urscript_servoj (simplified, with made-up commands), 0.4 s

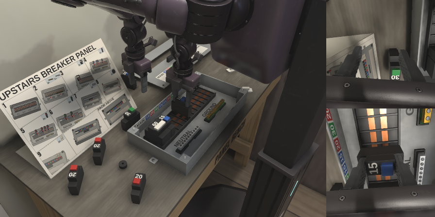R joints 82 -2 -114 105 -69 -14 -84, 277 53 913, 0 0 -100, -99 -17 0, 43. L joints 99 30 -125 106 -58 -1 -107, 425 132 945, 0 0 -100, -100 2 0, 59. Torso joints 849. Base. Camera -269 659 1572, 55 -52 -65, -69 -72 -1
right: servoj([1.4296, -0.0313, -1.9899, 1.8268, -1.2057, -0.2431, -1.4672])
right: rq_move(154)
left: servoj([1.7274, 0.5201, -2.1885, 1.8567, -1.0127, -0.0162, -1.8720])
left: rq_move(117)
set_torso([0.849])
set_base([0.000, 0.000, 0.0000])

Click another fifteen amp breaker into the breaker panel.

right: servoj([1.4062, -0.0330, -2.0169, 1.8024, -1.1792, -0.2630, -1.4905])
right: rq_move(177)
set_base([0.000, 0.000, 0.0001])
